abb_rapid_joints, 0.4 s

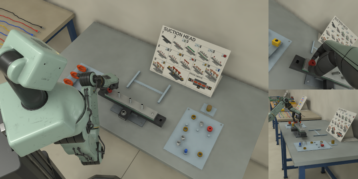R joints -66 4 120 -25 -96 36, 338 402 115, 0 0 -100, 93 36 0, 12, tips 20 36 149, 21 79 149, 8 54 76, -14 51 68. Torso joints 730. Base. Camera 104 -464 1326, 24 54 -81, 89 -45 -4
MoveAbsJ [-66.0,4.3,120.4,-25.4,-95.8,35.9], vmax, fine, tool0;
g_MoveTo 11.7;
Set_thumb [19.7,35.6,148.6];
Set_index [21.2,78.7,149.4];
Set_middle [8.0,54.1,75.9];
Set_ring [-13.5,51.5,67.7];
Set_torso [730.0];
Set_base [0.0,0.0,0.0];

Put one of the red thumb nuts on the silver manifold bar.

MoveAbsJ [-66.0,4.3,120.4,-25.3,-95.9,35.7], vmax, fine, tool0;
g_MoveTo 12.7;
Set_thumb [20.0,34.5,148.6];
Set_index [21.0,80.1,149.4];
Set_middle [8.1,53.8,76.2];
Set_ring [-13.5,51.5,67.6];
